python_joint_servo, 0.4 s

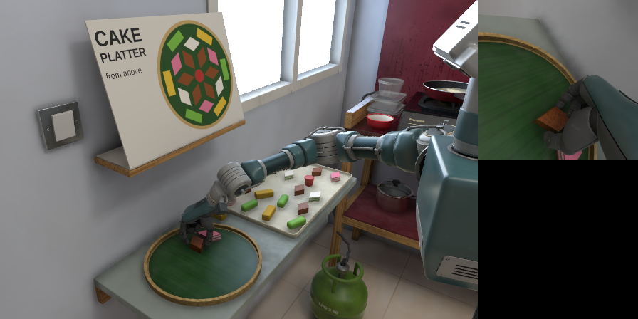R joints 70 37 -83 91 -133 59 -132, 631 -71 27, 0 0 -100, 97 24 0, 25, tips 14 19 124, 15 75 126, 6 43 74, -10 40 66, -22 39 59. Torso joints 628. Base. Camera 238 673 666, 31 -85 -42, -94 -34 1
arm.servo_j([1.222, 0.646, -1.441, 1.593, -2.322, 1.025, -2.296])
arm.gripper.move(0.025)
arm.move_thumb(0.014, 0.019, 0.124)
arm.move_index(0.015, 0.075, 0.126)
arm.move_middle(0.006, 0.043, 0.074)
arm.move_ring(-0.010, 0.040, 0.066)
arm.move_little(-0.022, 0.039, 0.059)
torso.move(0.628)
base.move(0.000, 0.000, 0.000)

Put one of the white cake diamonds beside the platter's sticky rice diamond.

arm.servo_j([1.228, 0.653, -1.439, 1.605, -2.317, 1.034, -2.295])
arm.gripper.move(0.026)
arm.move_thumb(0.015, 0.019, 0.124)
arm.move_index(0.015, 0.074, 0.126)
arm.move_little(-0.021, 0.039, 0.060)
